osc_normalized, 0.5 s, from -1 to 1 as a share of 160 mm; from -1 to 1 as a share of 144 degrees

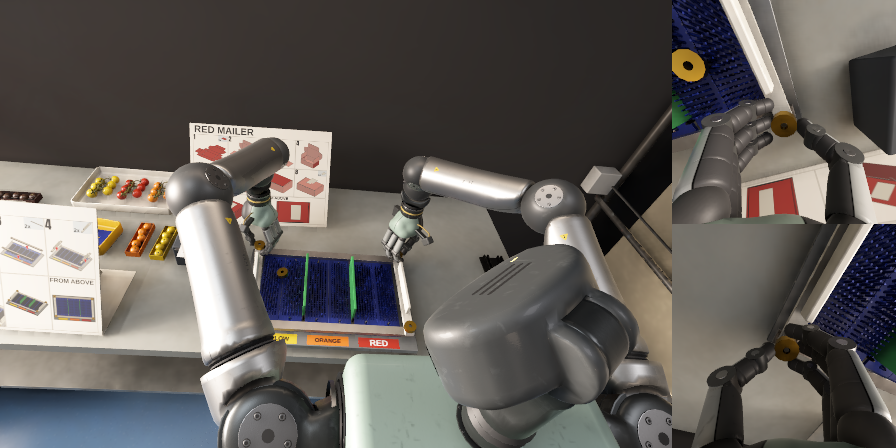R 628 -67 44, -7 -1 -100, -51 86 3, 23, tips 0 -18 145, 23 10 145, 0 23 148, -23 10 145. L 633 330 43, -8 0 -100, 38 92 -3, 27, tips 0 23 145, 23 -20 146, 0 -21 147, -23 -20 147. Base. Camera -83 214 806, 73 -9 -68, -2 -99 11

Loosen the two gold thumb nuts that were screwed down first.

[0.002, 0.001, -0.001, 0.000, 0.000, 0.000, 0.87, 0.000, 0.000, 0.000, 0.000, -0.007, 0.000, 0.000, 0.000, 0.000, 0.000, -0.007, 0.000, 0.000, 0.014, 0.000, 0.009, -0.003, 0.126, 0.88, 0.000, -0.208, -0.120, 0.000, 0.112, -0.044, 0.000, 0.123, -0.054, 0.000, 0.116, -0.047, 0.000, 0.000, 0.000]
